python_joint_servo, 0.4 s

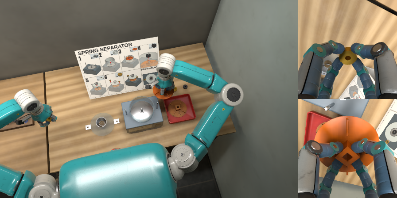R joints 84 73 -53 113 -74 104 -94, 411 -281 208, 0 0 -100, 91 -41 0, 20, tips 0 -17 121, 17 0 121, 0 17 121, -17 0 121. L joints 124 81 -104 122 -63 80 126, 374 274 200, 0 0 -100, 37 93 0, 20, tips 0 16 122, 15 0 122, 0 -17 122, -18 0 122. Torso joints 355. Base. Camera -77 -110 1246, 39 -8 -92, -21 -98 -1
right.servo_j([1.468, 1.273, -0.932, 1.969, -1.291, 1.814, -1.641])
right.gripper.move(0.020)
right.move_thumb(0.000, -0.017, 0.121)
right.move_index(0.017, 0.000, 0.121)
right.move_middle(0.000, 0.017, 0.121)
right.move_ring(-0.017, 0.000, 0.121)
left.servo_j([2.167, 1.410, -1.819, 2.135, -1.093, 1.389, 2.207])
left.gripper.move(0.020)
left.move_thumb(0.000, 0.016, 0.122)
left.move_index(0.015, 0.000, 0.122)
left.move_middle(0.000, -0.017, 0.122)
left.move_ring(-0.018, 0.000, 0.122)
torso.move(0.355)
base.move(0.000, 0.000, 0.000)

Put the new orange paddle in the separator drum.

right.servo_j([1.559, 1.195, -0.995, 2.040, -1.249, 1.769, -1.675])
right.gripper.move(0.006)
right.move_thumb(0.000, -0.005, 0.115)
right.move_index(-0.001, 0.000, 0.111)
right.move_middle(-0.001, -0.002, 0.111)
right.move_ring(0.003, 0.000, 0.110)
left.servo_j([2.167, 1.410, -1.818, 2.134, -1.092, 1.390, 2.207])
left.gripper.move(0.005)
left.move_thumb(0.000, 0.000, 0.113)
left.move_index(-0.005, 0.000, 0.110)
left.move_middle(0.001, 0.006, 0.109)
left.move_ring(0.003, 0.000, 0.111)
